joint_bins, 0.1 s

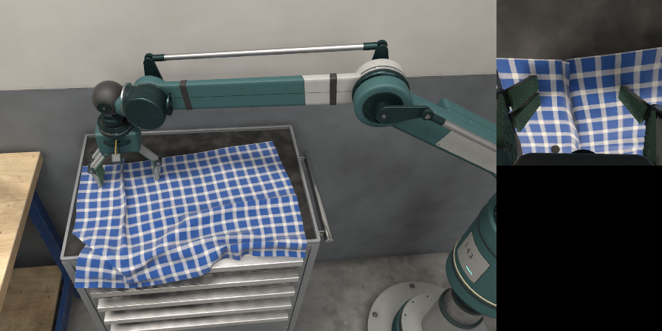R joints 12 67 100 0 90 78, 1186 -251 7, 0 0 -100, -100 0 0, 150. Torso joints 181. Camera 963 621 1014, -10 -66 -74, -99 11 4

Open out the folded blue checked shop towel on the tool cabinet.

128 130 127 129 130 126 233 128
